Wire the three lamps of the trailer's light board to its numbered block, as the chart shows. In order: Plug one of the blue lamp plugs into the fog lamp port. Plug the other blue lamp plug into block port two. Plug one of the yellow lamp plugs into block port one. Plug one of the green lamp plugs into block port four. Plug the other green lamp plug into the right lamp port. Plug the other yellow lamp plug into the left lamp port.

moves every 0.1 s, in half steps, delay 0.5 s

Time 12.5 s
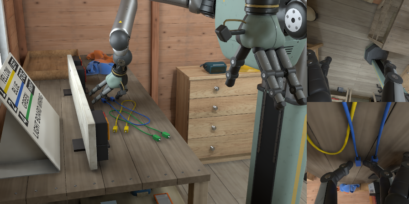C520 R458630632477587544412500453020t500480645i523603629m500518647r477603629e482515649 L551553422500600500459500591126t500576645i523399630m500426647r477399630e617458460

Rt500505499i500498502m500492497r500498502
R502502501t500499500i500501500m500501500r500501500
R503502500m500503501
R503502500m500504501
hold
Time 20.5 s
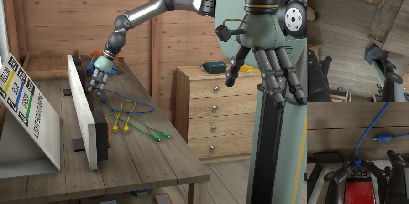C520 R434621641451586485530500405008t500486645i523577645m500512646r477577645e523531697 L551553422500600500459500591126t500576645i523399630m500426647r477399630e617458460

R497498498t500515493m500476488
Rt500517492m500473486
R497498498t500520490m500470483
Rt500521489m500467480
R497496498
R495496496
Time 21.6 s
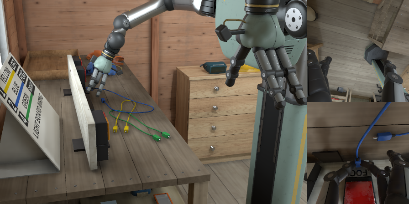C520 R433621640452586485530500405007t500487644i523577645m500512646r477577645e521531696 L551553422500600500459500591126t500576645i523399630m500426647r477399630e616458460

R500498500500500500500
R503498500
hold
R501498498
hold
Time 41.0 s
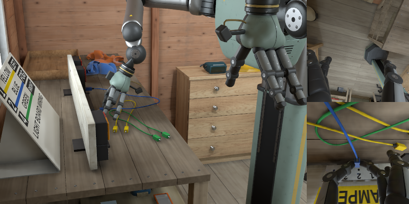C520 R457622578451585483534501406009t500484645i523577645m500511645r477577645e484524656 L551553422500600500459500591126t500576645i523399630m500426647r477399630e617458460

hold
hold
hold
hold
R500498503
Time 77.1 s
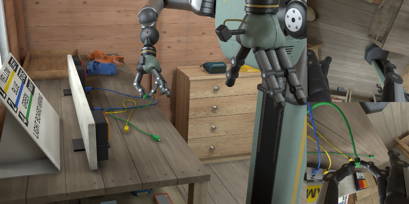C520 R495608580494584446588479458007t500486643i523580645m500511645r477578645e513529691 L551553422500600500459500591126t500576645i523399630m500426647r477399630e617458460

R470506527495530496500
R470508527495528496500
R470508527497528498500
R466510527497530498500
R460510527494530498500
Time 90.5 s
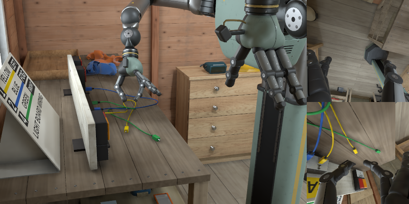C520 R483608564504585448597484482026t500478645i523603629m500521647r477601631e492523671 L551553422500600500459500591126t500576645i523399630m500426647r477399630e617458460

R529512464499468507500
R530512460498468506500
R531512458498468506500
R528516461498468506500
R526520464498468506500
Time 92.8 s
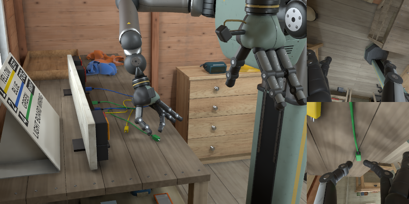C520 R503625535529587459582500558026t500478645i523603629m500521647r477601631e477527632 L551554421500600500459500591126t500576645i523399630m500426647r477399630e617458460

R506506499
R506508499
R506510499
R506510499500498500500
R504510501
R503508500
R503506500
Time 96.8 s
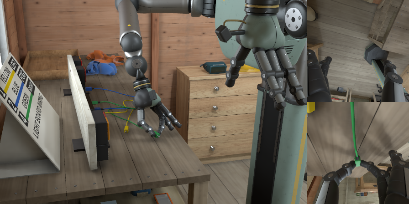C520 R505624533529587460581500558007t500486644i523580644m500512646r477584643e476527630 L551554421500600500459500591126t500576645i523399630m500426647r477399630e617458460

R518454481498514499500
R519456479500514500500
R520458475499514502500
R521458473500514500500
R518460474500512500500e503472467
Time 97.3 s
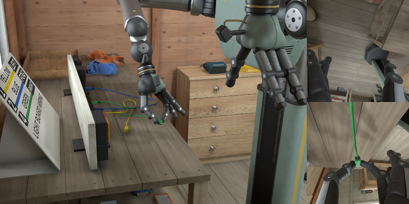C520 R508611529525587457587500550007t500486644i523578645m500512646r477584643e477520629 L551554421500600500459500591126t500576645i523399630m500426647r477399630e617458460

R517462475500508500500
R513466480500506500500
R514470483500504500500
R513478487
R509486492500502500500
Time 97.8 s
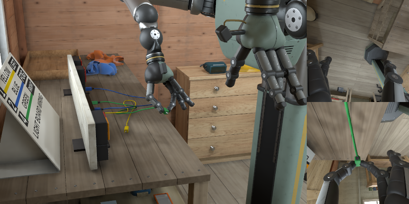C520 R513599522519587453593500537007t500486644i523578645m500512646r477584643e477514623 L551554421500600500459500591126t500576645i523399630m500426647r477399630e617458460

R507490495
hold
hold
hold
hold
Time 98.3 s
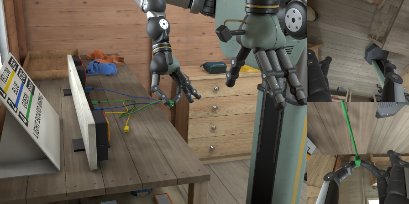C520 R516592517517587453594500533007t500487644i523578645m500512646r477584643e478509618 L551554421500600500459500591126t500576645i523399630m500426647r477399630e617458460

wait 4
R494498513499502502500
R486498527499504502500
R475498544500506500500
R469500557500508500500
R462502570500510500500e509502579
R460502578500512500500e514504591
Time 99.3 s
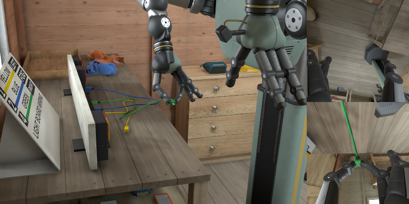C520 R516591516516587453594500533007t500487644i523578645m500512646r477584643e478509618 L551554421500600500459500591126t500576645i523399630m500426647r477399630e617458460

R462498580500514500500e521504589
R465498579501514498500
R467498576501514498500
R470498573502516501500
R470500579502516501500
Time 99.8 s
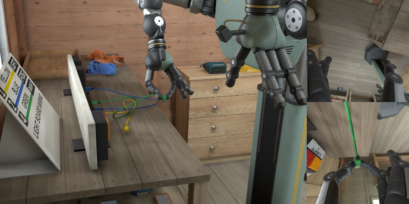C520 R508592530512587452597500525007t500487644i523578645m500512646r477584643e479510638 L551553421500600500459500591126t500576645i523399630m500426647r477399630e617458460

R472502580500516500500
R471504584501518498500
R472504583503518500500e552518572
R474506584503518500500e559516573
R475506582502518501500
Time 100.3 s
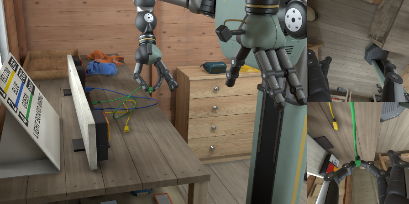C520 R498591551506587451599500512007t500487644i523578645m500512646r477584643e488514662 L551553421500600500459500591126t500576645i523399630m500426647r477399630e617458460

R477506584502518501500
R478504582500518500500
R478506579501520498500
R476508581503522500500
R479510578503520500500
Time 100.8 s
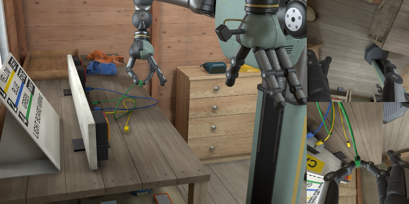C520 R490593573498587451600499495007t500487644i523578645m500512646r477584643e504520683 L551554422500600500459500591126t500576645i523399630m500426647r477399630e617459460

R479510578501520498500
R477508584500522500500
R476506588502522501500
R477506587503522500500e562526519
R476508581503524500500e551524513
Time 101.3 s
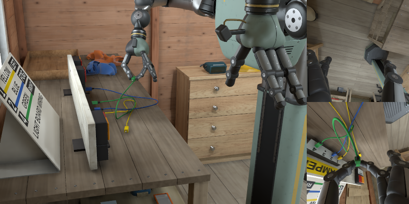C520 R482595595489587453597500477007t500487644i523578645m500512646r477584643e523529697 L551553422500600500459500591126t500576645i523399630m500426647r477399630e617459460

R476510578501524498500e548522510
R479510578501524498500
R479508578503524500500
R475508582503526500500
R475510580500526500500e529512502
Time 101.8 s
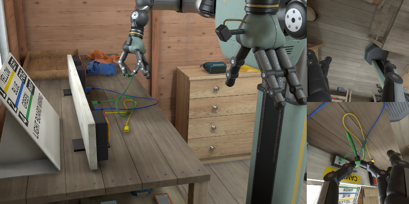C520 R475597618481588456591499458007t500487644i523578645m500512646r477584643e541537703 L551553422500600500459500591126t500576645i523399630m500426647r477399630e616458460

R475512580500526500500e523516500
R475514580503528500500
R474516577503528500500
R472514577501528498500
R468512575500528500500e500500500
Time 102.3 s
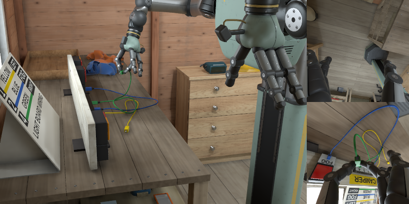C520 R468600640472588463579498438007t500487644i523578645m500512646r477584643e551540705 L551553422500600500459500591126t500576645i523399630m500426647r477399630e616458460

R468514575502528501500e498506499
R468518572503528500500e493500499
R463524568501528498500e483494499
R456530565501528498500e471496498
R446530562500526500500
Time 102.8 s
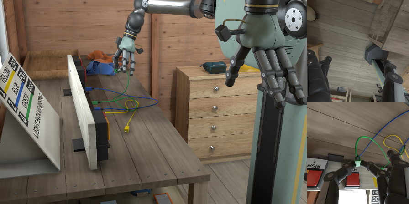C520 R460605661465589471560498420007t500487644i523578645m500512646r477584643e555541705 L551553422500600500459500591126t500576645i523399630m500426647r477399630e616458460

R442530553500522500500
R441532542502514501500
R442532528
R449524513
R456516503
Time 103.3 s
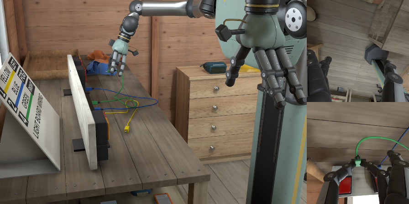C520 R448612680460590481537498407007t500487644i523578645m500512646r477584643e549540705 L551553422500600500459500591126t500576645i523399630m500426647r477399630e616459460

R468510498
R479504494
R492500494
hold
hold
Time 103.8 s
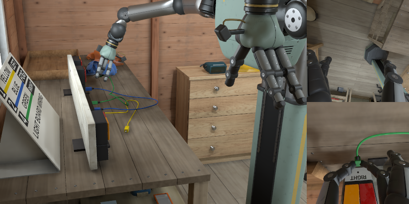C520 R432620689458590485530498405007t500487644i523578645m500512646r477584643e533535701 L551553422500600500459500591126t500576645i523399630m500426647r477399630e616458460

R501496498
hold
hold
hold
hold
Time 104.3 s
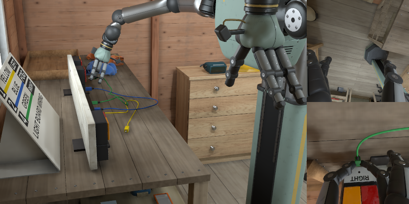C520 R428622688458590485530498405007t500487644i523578645m500512646r477584643e530534700 L551553422500600500459500591126t500576645i523399630m500426647r477399630e617458460

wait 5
R500496497
R494496495
R488494493
R485492493499498502500
R485492493
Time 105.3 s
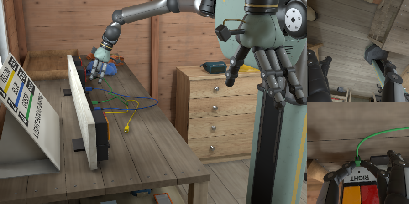C520 R428622688458589485530498405007t500487644i523578645m500512646r477584643e530534700 L551553422500600500459500591126t500576645i523399630m500426647r477399630e616458460

R489494494500498503500
R492496494
R495496496
R497494498
hold
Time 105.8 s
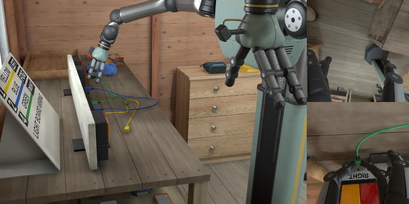C520 R424621686458589484531498405007t500487644i523578645m500512646r477584643e527532699 L551553422500600500459500591126t500576645i523399630m500426647r477399630e616458460

hold
hold
hold
hold
R504496498
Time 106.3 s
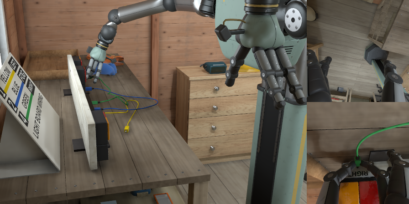C520 R423620685457589484531498405007t500487644i523578645m500512646r477584643e525532698 L551553422500600500459500591126t500576645i523399630m500426647r477399630e617458460

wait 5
R501498498
R500502503
R499502504
R497498500
R495496496
R497496498
R498498499
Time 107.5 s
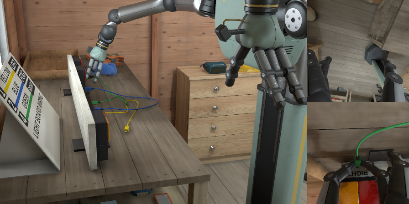C520 R423620685457589484531498405007t500487644i523578645m500512646r477584643e525532698 L551553422500600500459500591126t500576645i523399630m500426647r477399630e617458460

R498498499
R497496498
R497496498
R497498498
R498498499
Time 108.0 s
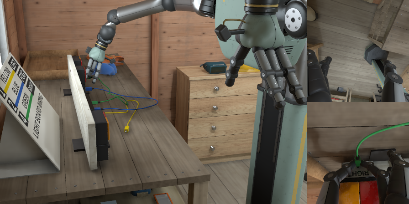C520 R421621685457589484531498405007t500487644i523578645m500512646r477584643e524532697 L551553422500600500459500591126t500576645i523399630m500426647r477399630e617458460

R500498500
R500498500
R498498499
hold
R497498500
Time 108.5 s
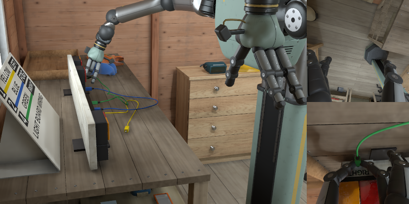C520 R420621685457589484531498405007t500487644i523578645m500512646r477584643e522531696 L551553422500600500459500591126t500576645i523399630m500426647r477399630e617458460

R496496499
hold
R496498499
R496498499
hold
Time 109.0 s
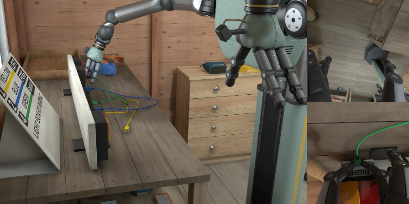C520 R419621685457589484531498405007t500487644i523578645m500512646r477584643e521531696 L551553422500600500459500591126t500576645i523399630m500426647r477399630e616458460

R494496498
R494498498
R494498498
R493498497
R490498497
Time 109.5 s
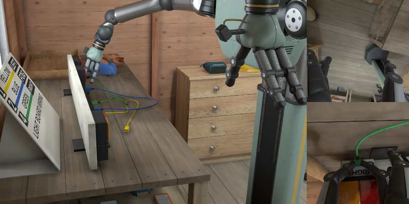C520 R419621685457589484531498405007t500487644i523578645m500512646r477584643e521531696 L551553422500600500459500591126t500576645i523399630m500426647r477399630e616458460

hold
R490496497
hold
R488498496
R487498497
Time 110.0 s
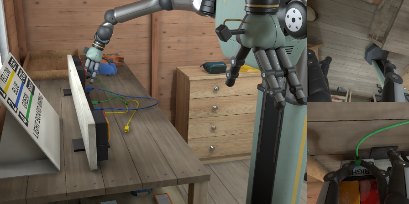C520 R418621685457589484531498405007t500487644i523578645m500512646r477584643e520530695 L551553422500600500459500591126t500576645i523399630m500426647r477399630e616458460

R485498496
hold
hold
R490496497
hold
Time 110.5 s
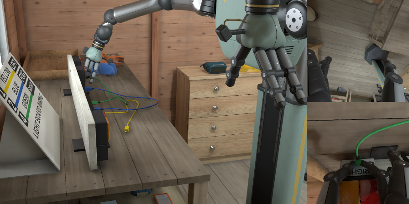C520 R418621684457589484531498405007t500487644i523578645m500512646r477584643e519530695 L551553422500600500459500591126t500576645i523399630m500426647r477399630e616458460

hold
R494496498
R498498499
R502498501
R504496501
R504496501
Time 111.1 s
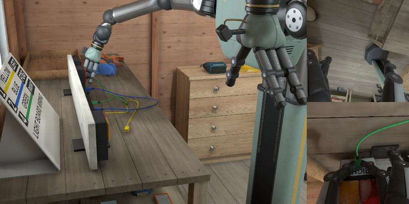C520 R417621684458589484531498405007t500487644i523578645m500512646r477584643e518530694 L551553422500600500459500591126t500576645i523399630m500426647r477399630e616458460

hold
hold
hold
hold
hold
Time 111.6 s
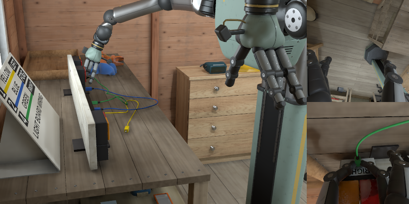C520 R417621684457589484531498405007t500487644i523578645m500512646r477584643e520530695 L551553422500600500459500591126t500576645i523399630m500426647r477399630e616458460

hold
R506496502
R507496503
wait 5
Rt500520490m500466479
hold
hold
R506498499t500510496m500481492r500502499
R504498498t500501500m500499500r500501500
R504498498t500499500m500501500
hold
Rt500500499m500500499r500499500
Rt500499499i500502499m500501499r500501500
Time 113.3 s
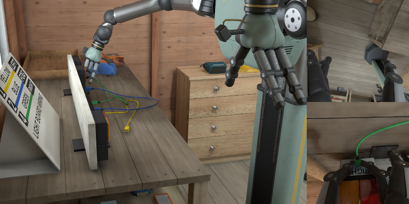C520 R417621684457589484531498405007t500487644i523578645m500512646r477584643e520531695 L551553422500600500459500591126t500576645i523399630m500426647r477399630e617458460

R503494500t500495500i500506497m500505500r500503498
R506488499t500491500i500515492m500508500r500511493
R509478502i500517490m500506500r500511492
R513470503t500496500i500516490m500503500r500510493
R519468505i500511492r500505496
R522468507i500507494r500505496
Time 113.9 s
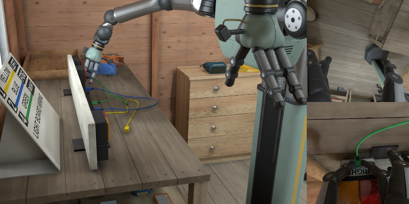C520 R418621684457589484531498405013t500484644i523579645m500515646r477585643e520531695 L551553422500600500459500591126t500576645i523399630m500426647r477399630e617458460

R515478504r500504497
R507492501i500502498r500504497
Ri500502498r500504497
Rr500504496
R504496498i500504496
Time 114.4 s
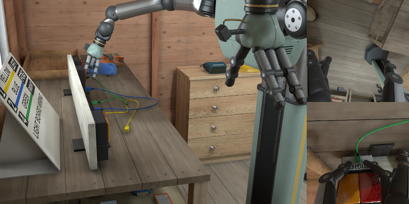C520 R421615685457589484531498405026t500477644i523600632m500521647r477596635e525531698 L551553422500600500459500591126t500576645i523399630m500426647r477399630e617458460

R518488494i500503497r500503497
R530480488i500503498
R544476474499498502500
R552476454500494500500i500504496
R557476438500486500500
